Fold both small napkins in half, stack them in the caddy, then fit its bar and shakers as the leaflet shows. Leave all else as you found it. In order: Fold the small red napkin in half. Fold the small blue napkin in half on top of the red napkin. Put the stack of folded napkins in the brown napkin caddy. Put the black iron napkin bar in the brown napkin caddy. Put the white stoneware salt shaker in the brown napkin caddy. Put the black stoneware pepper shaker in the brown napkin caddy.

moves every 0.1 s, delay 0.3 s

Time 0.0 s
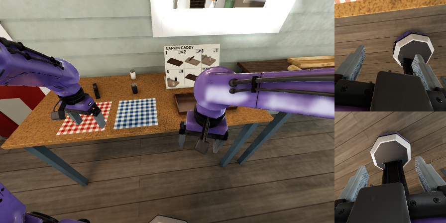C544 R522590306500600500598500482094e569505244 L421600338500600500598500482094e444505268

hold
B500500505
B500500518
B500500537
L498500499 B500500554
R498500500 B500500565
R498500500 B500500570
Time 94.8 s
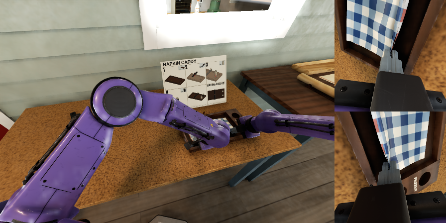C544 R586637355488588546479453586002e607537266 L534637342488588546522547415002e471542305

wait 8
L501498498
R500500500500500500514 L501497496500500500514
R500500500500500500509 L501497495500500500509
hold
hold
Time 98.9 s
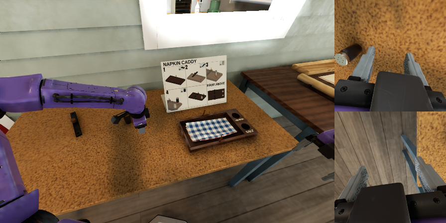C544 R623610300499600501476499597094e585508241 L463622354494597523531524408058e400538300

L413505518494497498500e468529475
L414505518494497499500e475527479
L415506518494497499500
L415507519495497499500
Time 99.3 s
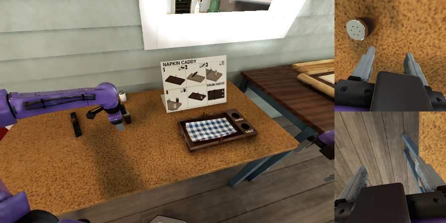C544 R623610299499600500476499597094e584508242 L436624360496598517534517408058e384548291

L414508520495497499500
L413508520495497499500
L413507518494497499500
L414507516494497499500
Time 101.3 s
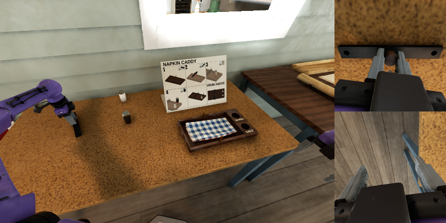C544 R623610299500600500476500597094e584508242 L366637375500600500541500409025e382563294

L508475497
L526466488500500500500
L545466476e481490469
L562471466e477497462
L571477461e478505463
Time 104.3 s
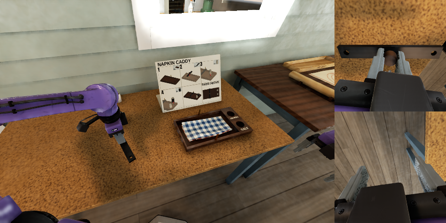C544 R624610299500600500476500597094e584508243 L451613329500600500541500409025e381544281

R501500499 B500500421
B500500418
B500500418
B500500421
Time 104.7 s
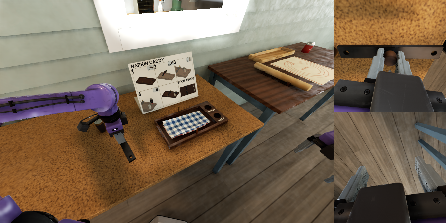C544 R624610299500600500476500597094e584508244 L451613329500600500541500409025e380543280

B500500426
B500500434
B500500444
B500500456
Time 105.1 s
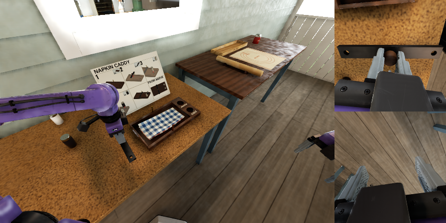C544 R624610299499600500476500597094e583508244 L451613329500600500541500409025e380543280

R499499500 B500500469
L499499499 B500500484
R498499501 L498499499 B504500499
B515500513
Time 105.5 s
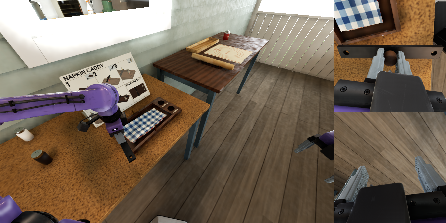C544 R624610299499600500476499597094e584508242 L451613329500600500541500409025e381543282

B530501527
R499502505 B544502539
L500501504 B555502548
B562503552
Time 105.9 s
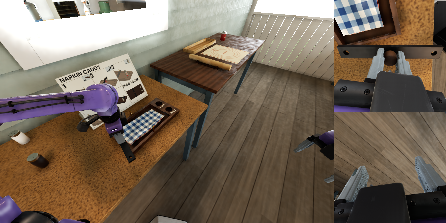C544 R623610300500600501476499597094e584508241 L450612329500600501541501409025e382544284

L499499500 B565503556
R499499500 B564503556
B559503550
B550502543
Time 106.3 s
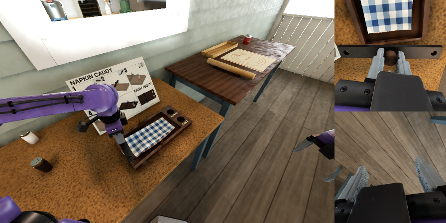C544 R623610299499600500476499597094e583508236 L450613329500600500541500409025e381544282

R500499498 B537501531
B522501517
R501498495
R501499494 L501496496
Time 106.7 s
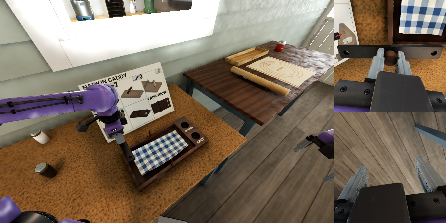C545 R623610299500600500476500597094e584508238 L450613328500600500541500409025e381544281

R501499496
hold
hold
hold
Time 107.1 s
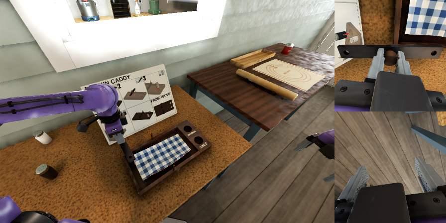C544 R623610299500600500476500597094e584508242 L450613329500600500541500409025e381544283

hold
hold
L509498498
L520497498
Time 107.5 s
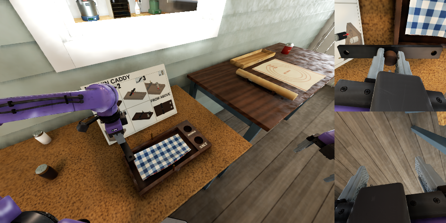C544 R623610299500600500476500597094e584508241 L450613329500600500541500409025e381543283

L538496497500501500500
L553494496500502500500
L566493494e552470531
L572492493500502500500e558472532
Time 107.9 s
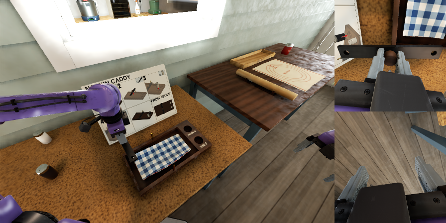C544 R623610299500600500476500597094e584508241 L454612328500600500541500409025e383542284

L573492492500502499500e560477529
L569492492500502499500e558481524
L557493493500502499500
L543494495
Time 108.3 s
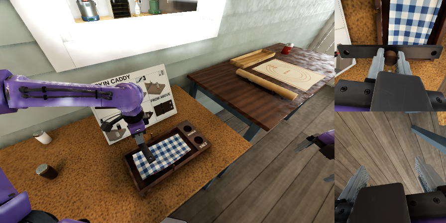C544 R623610299500600500476500597094e584508242 L473611327499600500539500408025e397532292

L526495497
hold
hold
hold
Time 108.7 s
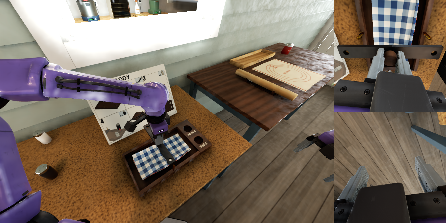C544 R623610299500600500476500597094e584508242 L490609325499600500538500407025e413527299

hold
hold
L501507500
L502516500
L502523499
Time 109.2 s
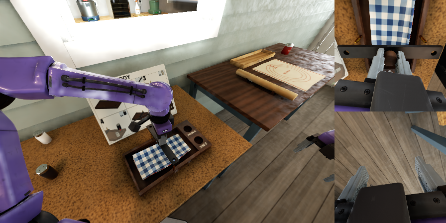C544 R623610299500600500476500597094e584508242 L492609324500600500538500407025e416527299

L502524500
L501521499
L500519499e502508508
L499519499
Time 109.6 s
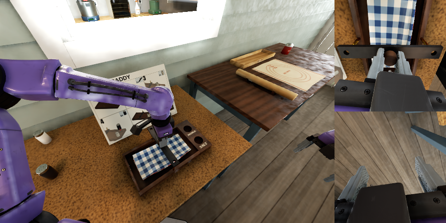C544 R623610299500600500476500597094e584508242 L493614324500600500538500407025e418527301

L500521500
L500524500500499500500
L501525500
L500523500
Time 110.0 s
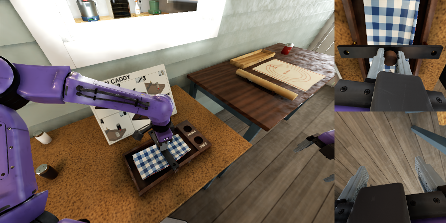C544 R623610299500600500476500597094e584508242 L493620324500600500538500407025e419530303

L500519499
L500512499
hold
hold
